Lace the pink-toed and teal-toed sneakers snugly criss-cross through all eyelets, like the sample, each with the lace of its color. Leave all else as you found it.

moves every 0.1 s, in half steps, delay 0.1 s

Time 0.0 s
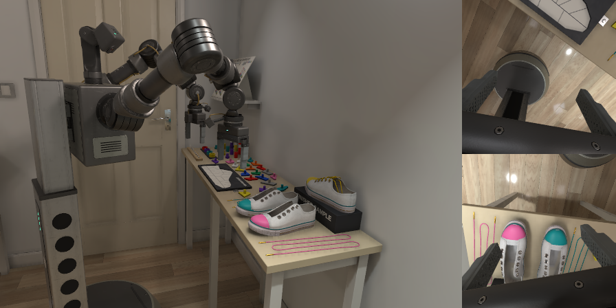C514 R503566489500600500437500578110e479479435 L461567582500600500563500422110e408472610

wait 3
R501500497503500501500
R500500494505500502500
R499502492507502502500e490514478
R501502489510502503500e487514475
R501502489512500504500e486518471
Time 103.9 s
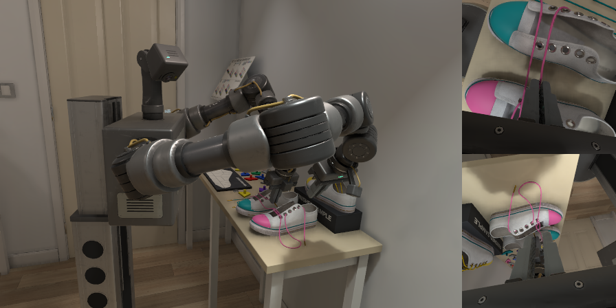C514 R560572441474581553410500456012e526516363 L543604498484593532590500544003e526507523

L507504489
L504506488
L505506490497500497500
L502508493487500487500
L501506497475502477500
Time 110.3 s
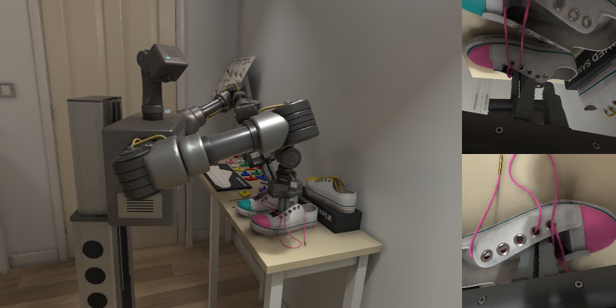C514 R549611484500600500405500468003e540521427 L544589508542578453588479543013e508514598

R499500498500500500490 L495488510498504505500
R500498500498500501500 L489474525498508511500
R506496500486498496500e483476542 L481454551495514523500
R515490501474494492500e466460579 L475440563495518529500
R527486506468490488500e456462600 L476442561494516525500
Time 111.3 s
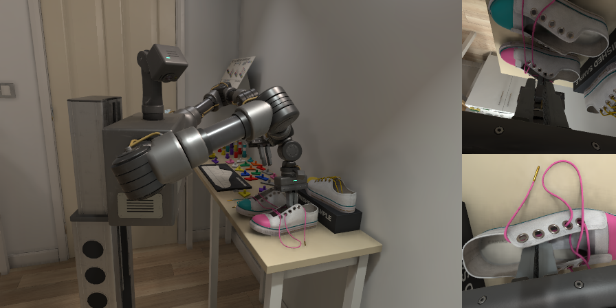C514 R559608486509597479409499459002e531516448 L539576521518582445595500531013e492514612

R543500521501514497500
R544498523505512496500
R544484517520504489500
R543470509534494482500
R547462495543486473500
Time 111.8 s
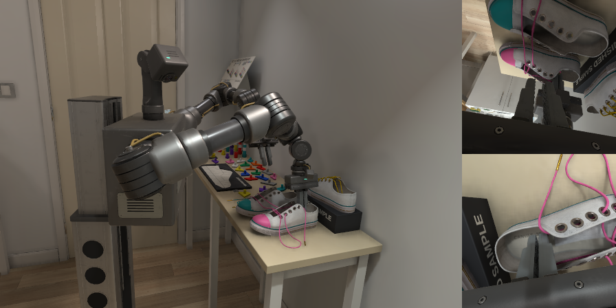C514 R569607491512598485406506466002e530520452 L539576522518582445595500531013e492514612

R546468480542484469500
R544484462528486471500
R541504446510490480500
R531534437492494488500
R522556433479498494500
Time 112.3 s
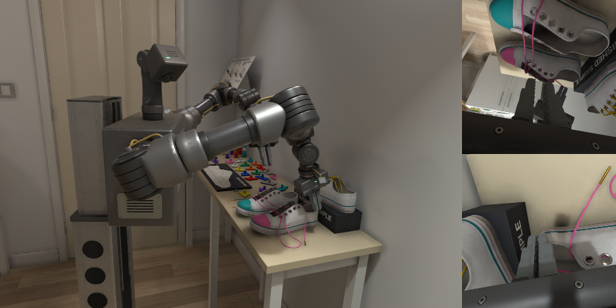C514 R580603483532594509415533460002e537514424 L539576521518582445595500531013e492514612

R509558427469508502500
R499542418465518510500
R491520410463526517500
R484506404462530519500e491500543
R482498403460532518500e490502550
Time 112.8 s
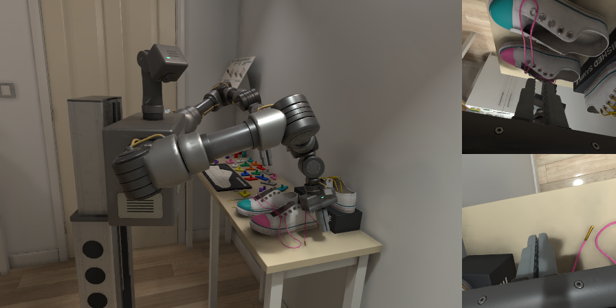C514 R581613464526595482409518463002e539519427 L539576521518582445595500531013e492514612

R482498409461532515500e491512549
R483508443473526513500e498526539
R484520478489516510500e502526525
R487532513504508507500
R491538529513502506500
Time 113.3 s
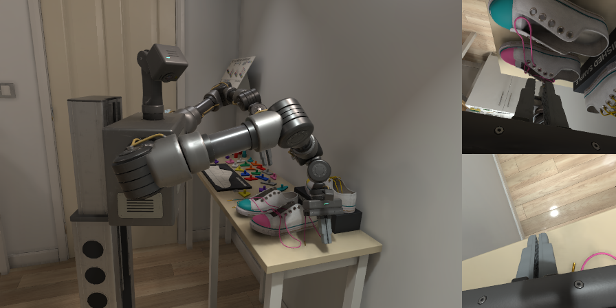C514 R577615449509591459402501481002e538522436 L539576521518582445595500531013e492514612

R494534527514500504500
R497526516511500502510
hold
R500506500
hold
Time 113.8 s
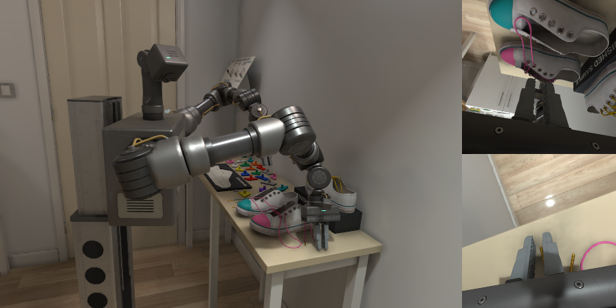C514 R576622454506594466402500481012e539527434 L539576521518582445595500531013e492514612

R500498500 L501500497
R500486500 L507504485504502501500
R500468500 L517508464511504501500
R496438495510494503500 L535516429520510504500
R492410490520488508500 L549522401527512506500e604444359
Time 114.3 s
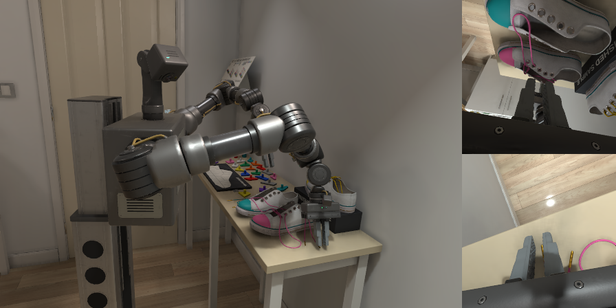C514 R576618454506594466402500481012e539525434 L541577517516584448596499529013e496512609

R486386484535478511500 L557526381534516505500
R480376477548472515500 L559526376534516505500
R471374465556476517500e467424321 L559526376534518505500
R469378452559484518500 L559528381532518506500
R466384438561496517500 L553542395531518504500
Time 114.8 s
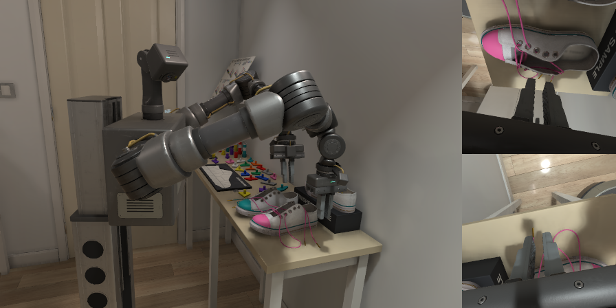C514 R572591449499600500407500464012e535507405 L555583489506596471599499515013e520502569

R466392425560504520500 L542558414528518503500
R467396421558508522500 L532578438524518502500
R467402427555506524500 L522592459519518500500
R474422443543504519500 L516600473518518498500
R483446463528504514500 L513596477516518499500
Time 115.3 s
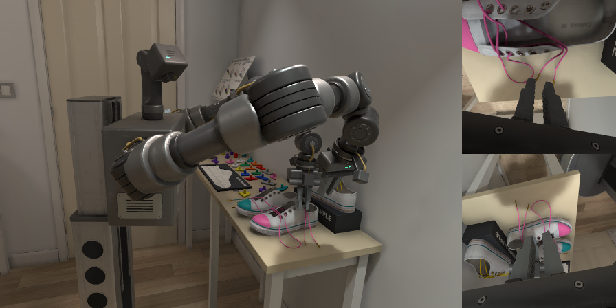C514 R564565431485588546406501467012e522505365 L564600472500600491600500500013e528508529

R492474484515502507500 L510572480513512500500
L506548487508508499500
R498500501 L502524495
L500510500502502499500
hold
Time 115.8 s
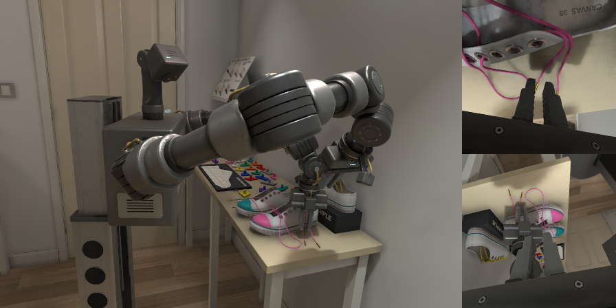C514 R562560427482582554405500468012e518508357 L565614468500600500600500492013e529519515

L500498500
hold
L502512495500502500500e504516499
L506536487500506500500e509542490
L506550485500508500500e511550488
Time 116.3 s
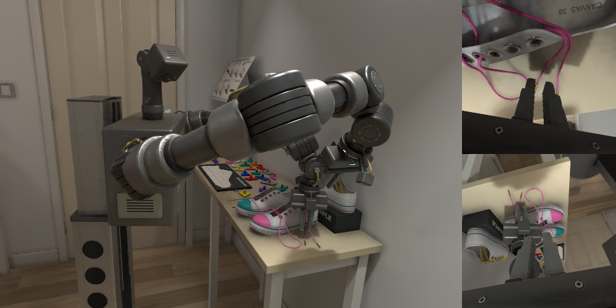C514 R562560427482582554405500468012e518508357 L566615467500600500600500491013e529519514

L505544490
L502528495
L499514498
L500506500e504512505
L501504502e505514509
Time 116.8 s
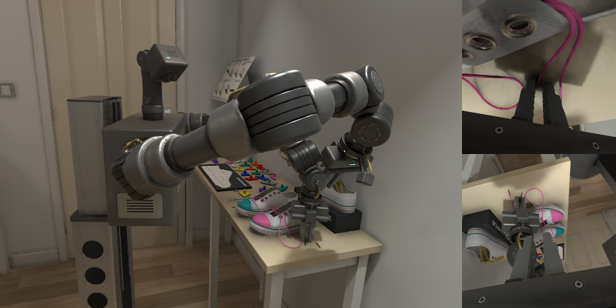C514 R562560427482582554405500468012e518508357 L566623466500600500599500488013e531528512

Le504512507
hold
hold
hold
R500500500 L500502500500500500488
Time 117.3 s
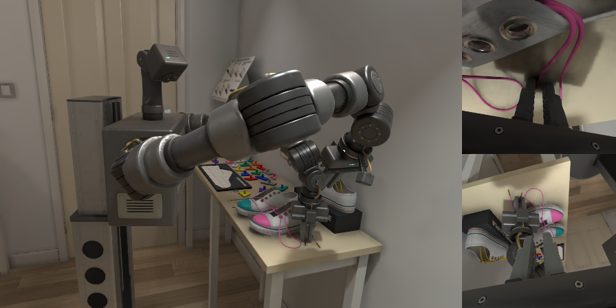C514 R562560427482582554405500468012e518508357 L567623466500600500599500488013e532530513

hold
hold
hold
L500498500
L500490500
